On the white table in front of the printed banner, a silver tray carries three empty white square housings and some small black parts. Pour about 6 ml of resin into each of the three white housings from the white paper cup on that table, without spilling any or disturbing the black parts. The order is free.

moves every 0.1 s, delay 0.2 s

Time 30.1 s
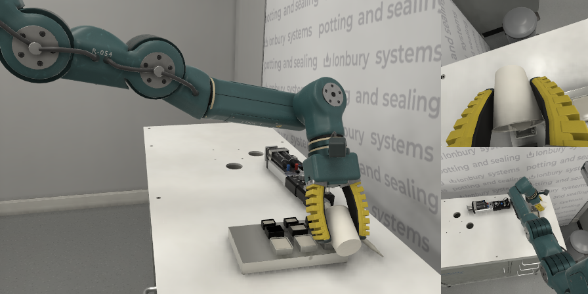C520 R550587381509583444401500484044e474523400

hold
hold
hold
hold
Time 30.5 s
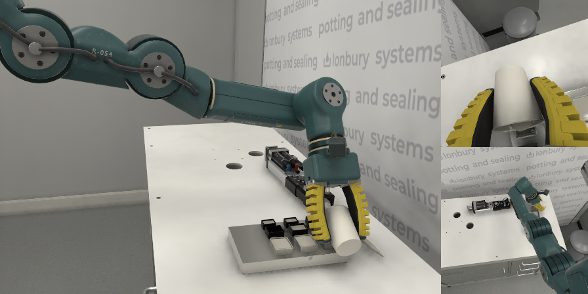C520 R550587381509583444401500484044e474523400

hold
hold
hold
hold
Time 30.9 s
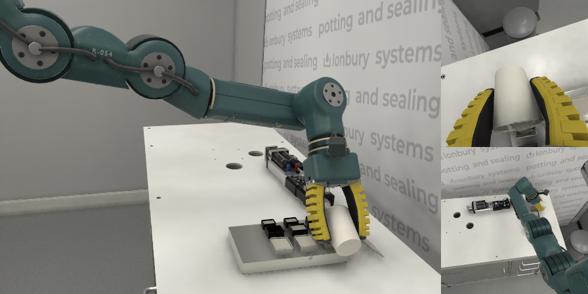C520 R550587381509583444401500484044e474523400

hold
hold
hold
hold
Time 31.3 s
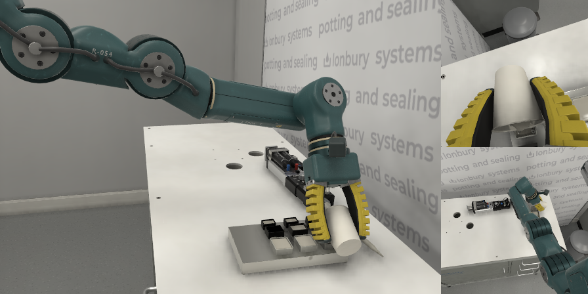C520 R550587381509583444401500484044e474523400

hold
hold
hold
hold
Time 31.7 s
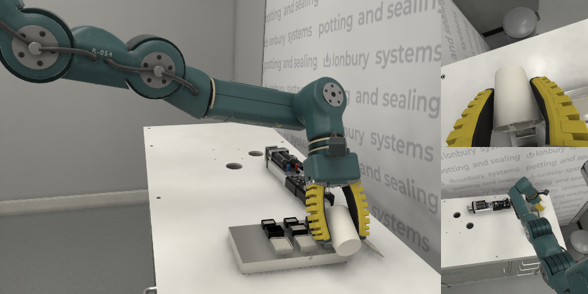C520 R550587381509583444401500484044e474523400

hold
hold
hold
hold
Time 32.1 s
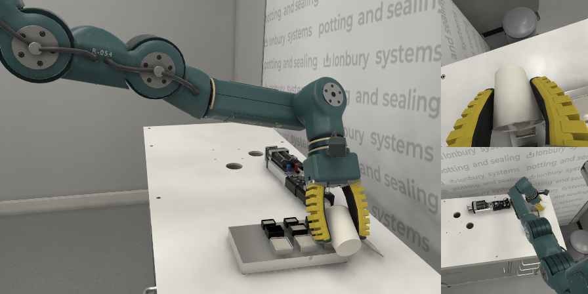C520 R550587381509583444401500484044e474523400

hold
hold
hold
hold
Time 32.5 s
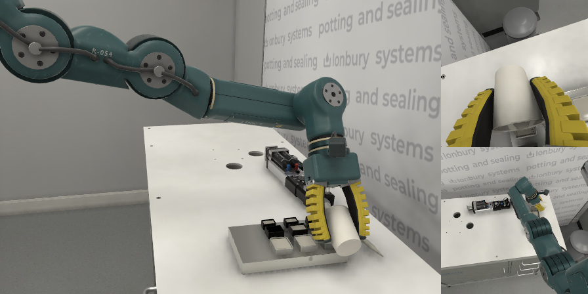C520 R550587381509583444401500484044e474523400

hold
hold
hold
hold
